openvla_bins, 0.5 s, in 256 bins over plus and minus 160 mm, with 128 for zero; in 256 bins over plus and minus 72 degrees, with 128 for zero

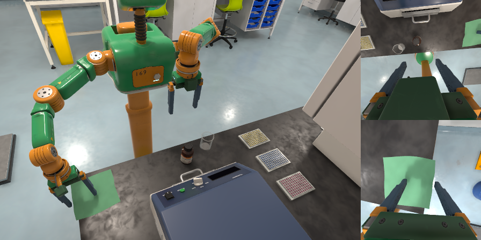R -343 270 719, 15 76 63, -89 38 -24, 76. L 10 -44 706, -7 71 70, -91 24 -34, 80. Camera 735, 7 -71 -70

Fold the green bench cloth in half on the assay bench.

128 134 133 131 135 122 241 128 128 128 128 128 128 255
